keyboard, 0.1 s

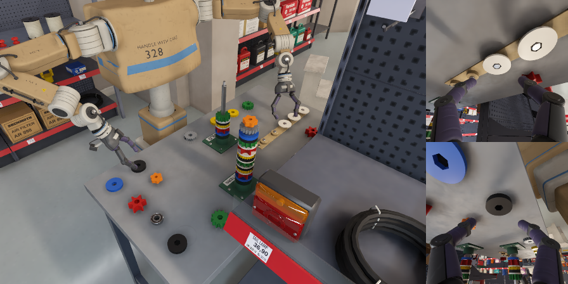R -285 696 733, 49 87 9, -17 -1 99, 74, tips 0 -45 146, 0 46 147. L 332 689 1005, 10 87 -49, 98 1 21, 74, tips 0 46 146, 0 -45 147. Base. Camera 754, 0 65 76, 100 -1 0

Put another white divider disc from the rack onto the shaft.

R> x1 L> d1 f6 s2
